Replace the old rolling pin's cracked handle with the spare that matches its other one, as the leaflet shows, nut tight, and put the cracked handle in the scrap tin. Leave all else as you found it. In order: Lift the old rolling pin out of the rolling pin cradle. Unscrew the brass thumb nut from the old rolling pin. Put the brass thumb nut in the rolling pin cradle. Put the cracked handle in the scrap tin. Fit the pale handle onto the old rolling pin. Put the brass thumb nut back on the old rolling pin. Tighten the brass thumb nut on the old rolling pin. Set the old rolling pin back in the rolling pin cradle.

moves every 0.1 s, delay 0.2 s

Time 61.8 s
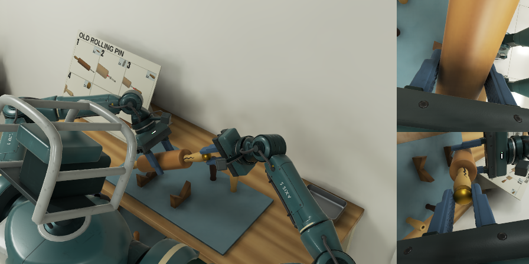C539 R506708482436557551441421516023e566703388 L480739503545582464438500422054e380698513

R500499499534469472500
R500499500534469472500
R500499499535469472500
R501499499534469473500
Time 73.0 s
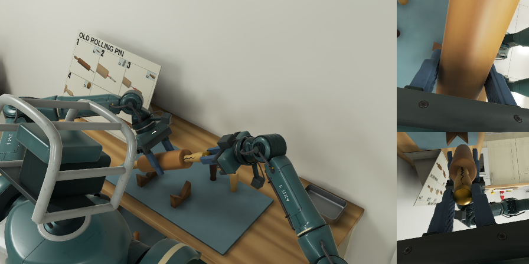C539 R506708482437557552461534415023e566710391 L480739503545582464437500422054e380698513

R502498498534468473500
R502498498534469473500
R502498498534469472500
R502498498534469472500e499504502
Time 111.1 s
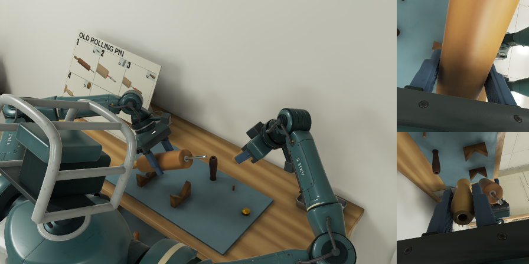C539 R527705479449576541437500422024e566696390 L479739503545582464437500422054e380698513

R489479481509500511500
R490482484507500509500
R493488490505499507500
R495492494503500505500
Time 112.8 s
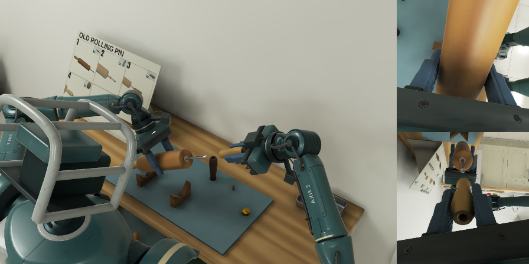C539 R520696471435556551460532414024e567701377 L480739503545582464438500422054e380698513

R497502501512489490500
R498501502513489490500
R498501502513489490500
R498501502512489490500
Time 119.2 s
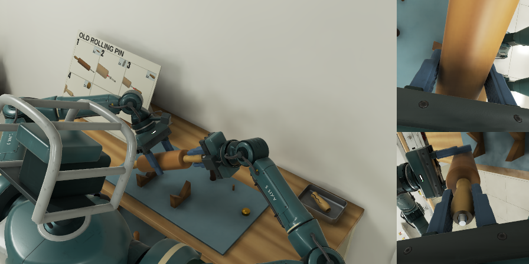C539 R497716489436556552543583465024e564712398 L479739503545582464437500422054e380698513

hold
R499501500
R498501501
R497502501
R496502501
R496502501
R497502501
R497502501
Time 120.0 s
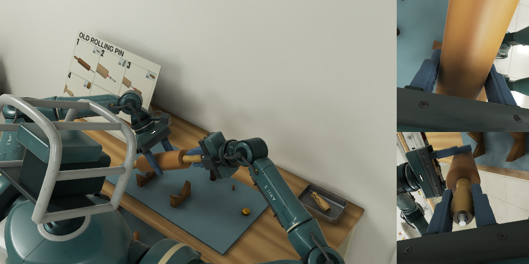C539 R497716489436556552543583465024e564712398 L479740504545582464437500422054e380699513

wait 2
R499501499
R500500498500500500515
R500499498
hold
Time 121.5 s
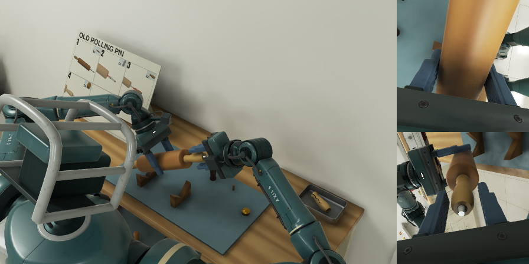C539 R500713486436556552543583465039e565711394 L480739503545582464438500422054e380698513

R515487488499499500500
R513488489
R511490491
R508493493
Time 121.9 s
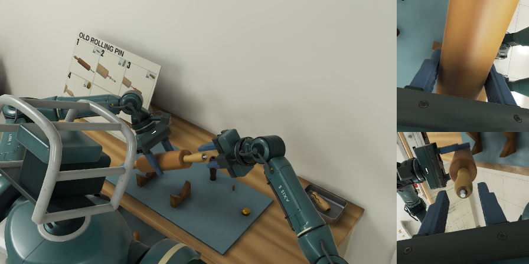C539 R507708481435556551544583465039e566708389 L479739503545582464438500422054e380699513

R505496495
hold
hold
hold
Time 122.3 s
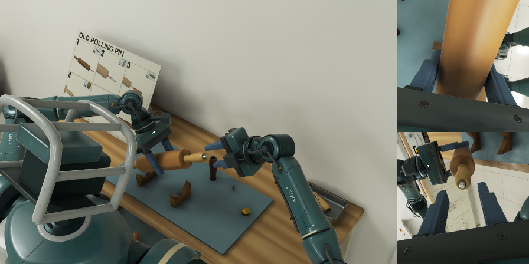C539 R510705479435556551544583465039e566708387 L479739503545582464438500422054e380698513

hold
R502501500499500499500
R505502501498500497500
R509504501496500495500
R513506501494500493500
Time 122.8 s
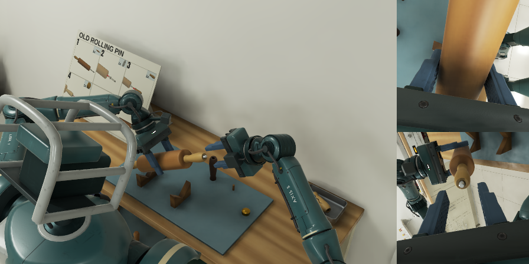C539 R511705479436558551545582464039e566707387 L479739503545582464438500422054e380698513

R519508501493500491500
R523509502491500489500
R526510502490500487500
R526510501490500487500
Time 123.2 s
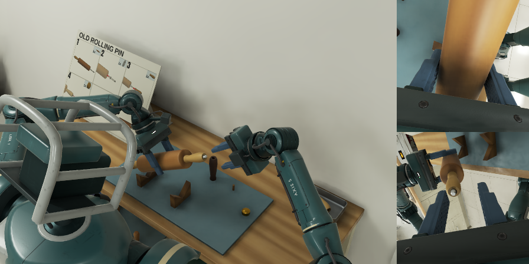C539 R517708479443568545554573457039e566704391 L479739503545582464438500422054e380698513

R525512501490500487500
R522515502490501488500
R518521504491501488500
R514527505491500489500
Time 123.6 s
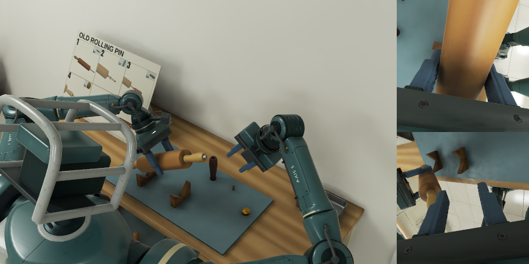C539 R528713480457584534566555448039e565701397 L480739503545582464438500422054e380698513

R510533506492500489500
R507537508492500490500
R505540507492500490500
R503540507493500490500e496504514
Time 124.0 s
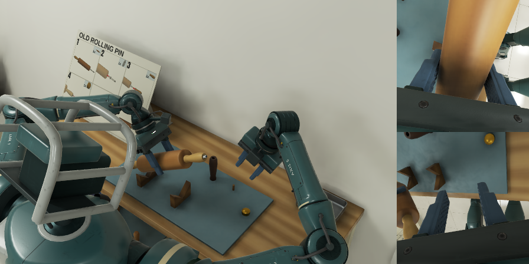C539 R533725483471593523573537442039e563702403 L480739503545582464438500422054e380698513

R503541507493500490500
R504540507493500491500
R504539507493500491500
R503536507493500491500
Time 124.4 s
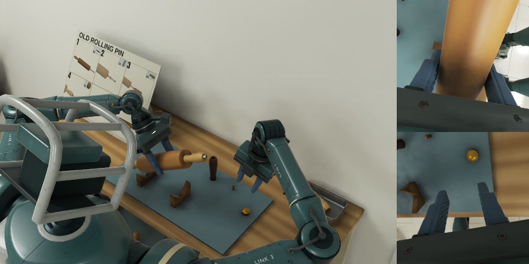C539 R535742486484598512577520439039e561705409 L479739503545582464438500422054e380698513

R502532505494500492500
R502526504496500494500
R502518503497500496500
R501512502498500497500
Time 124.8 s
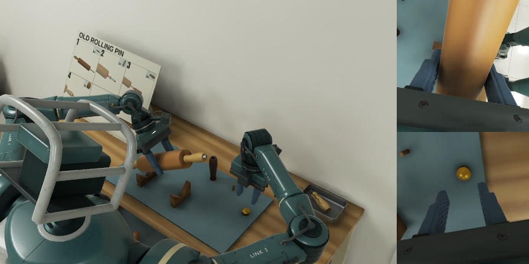C539 R536757489496600502578504438039e558708416 L479739503545582464438500422054e380698513

hold
hold
R500499500
hold
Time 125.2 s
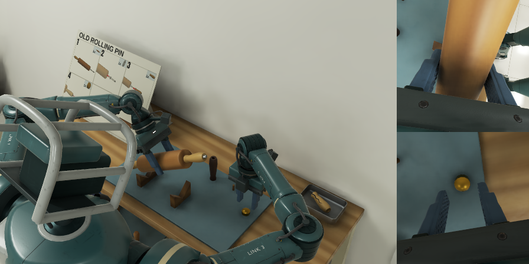C539 R536761489500600500578500438039e557709417 L480739503545582464438500422054e380698513

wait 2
R500501500
R500503500500500500497
R499506500
R499508500
R500510500
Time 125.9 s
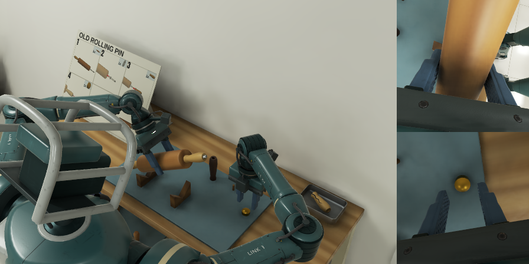C539 R536762489500600500578500438036e557710417 L479739503545582464438500422054e380698513

R500511499500500500496
R500511499
R500511500
R500511500
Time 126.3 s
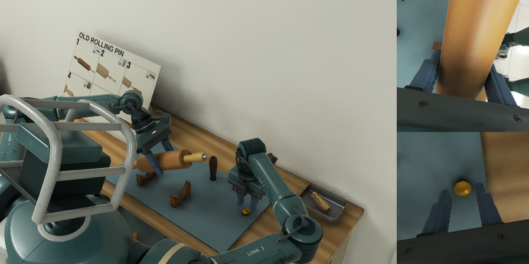C539 R536767489500600500578500438032e556712417 L480739503545582464438500422054e380698513

R499510500
R499507500
R499503500
hold
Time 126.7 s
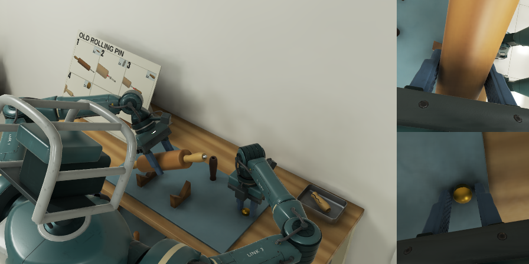C539 R536771489500600500578500438032e556713417 L480739503545582464438500422054e380698513

R500500500
hold
hold
R500500500500500500467
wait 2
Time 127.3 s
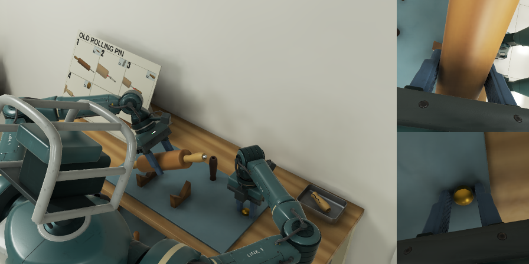C539 R536771489500600500578500438031e556713417 L479739503545582464438500422054e380698513

hold
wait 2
R500498500
R500494499
R500488499
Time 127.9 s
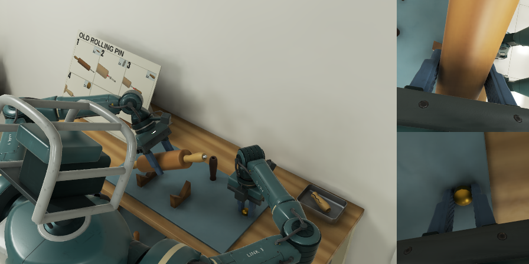C539 R536771490500600500578500438024e556713417 L479739503545582464438500422054e380698513

R500482499501500500500
R500475498502499501500
R500468497504497502500
R500463496506494503500
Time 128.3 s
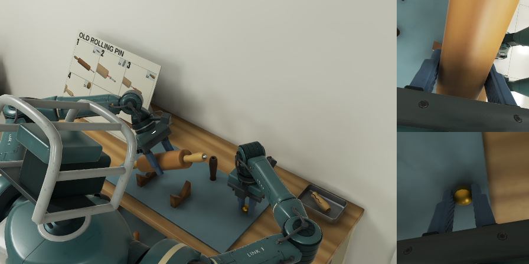C539 R536764489499600501579501438024e557710416 L479739503545582464438500422054e380698513

R500461495508492504500
R499459494510491505500
R498457493511490506500
R498456492511489506500
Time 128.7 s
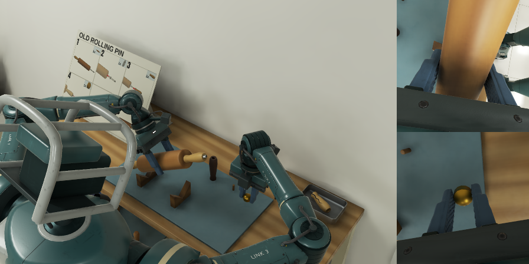C539 R536748487493599513584513448024e561706409 L480739503545582464437500422054e380698513

R498456492511489506500
R497458492512489505500
R496459492512489505500
R494462492512489506500e504493483
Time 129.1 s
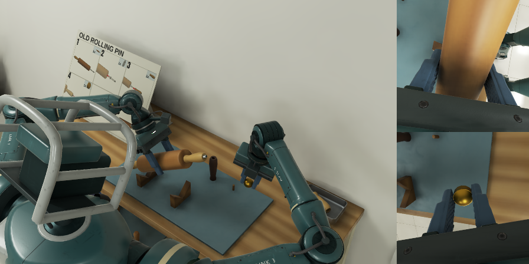C539 R535732484483595525589526463024e564702401 L479739503545582464438500422054e380698513

R491468493512489506500e503495485
R488474494512489506500e503500485
R486479494512489506500e503503485
R485482494512489506500
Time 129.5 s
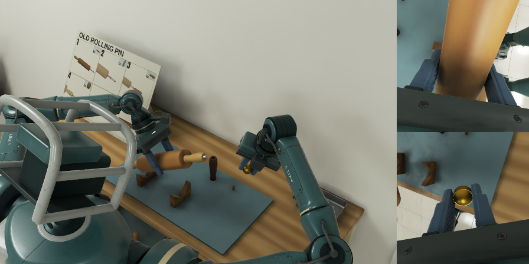C539 R532717481471588538591538483024e565700394 L479740503545582464438500422054e380699513

R484485494512489506500
R483485494512488506500
R482485493512488506500
R482484493512489506500
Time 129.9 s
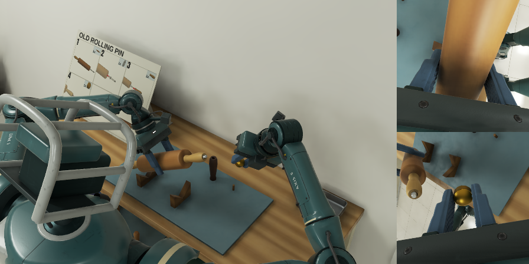C539 R526710479457577546588546505024e566702388 L480739503545582464437500422054e380698513

R482485494512489506500
R483487495511490506500
R485490497509492505500
R487495499506494503500
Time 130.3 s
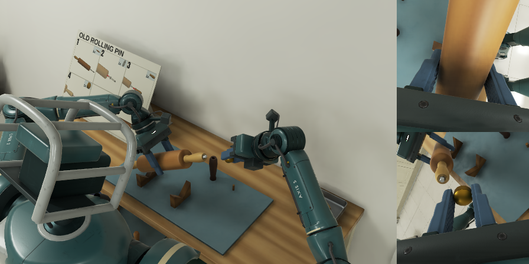C539 R518703476443565551582551528024e567705385 L479739503545582464438500422054e380698513

R488499502504496502500
R491503504
R494504504
R496504502
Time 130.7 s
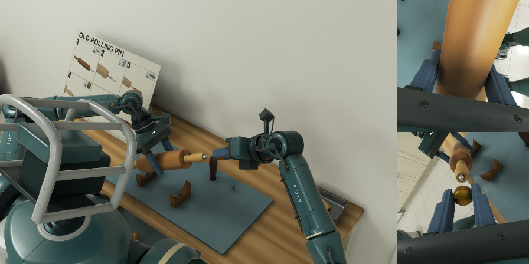C539 R513702476436557551577551538024e566707386 L479739503545582464438500422054e380698513

R497502501
R499501500
hold
hold
